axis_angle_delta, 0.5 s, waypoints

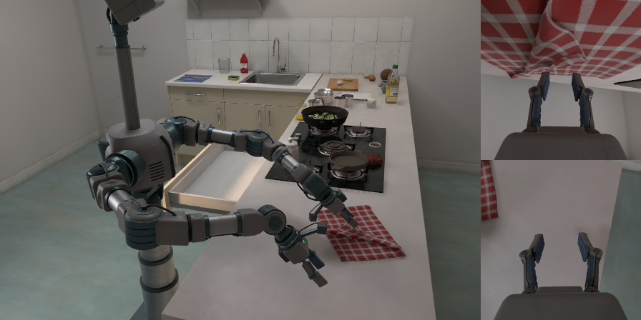R 711 -248 1045, 60 16 -79, 25 -97 0, 60. L 760 170 964, 61 29 -74, -43 90 0, 40. Base. Camera 823 -1125 1792, -32 85 -42, 94 34 -4

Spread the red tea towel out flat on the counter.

right position: 0.0 0.0 0.0
left position: -0.1 -2.5 3.0; rotation: -0.55 0.37 -0.75 0.7; gripper: 4.4
base: 0.0 0.0 0.0
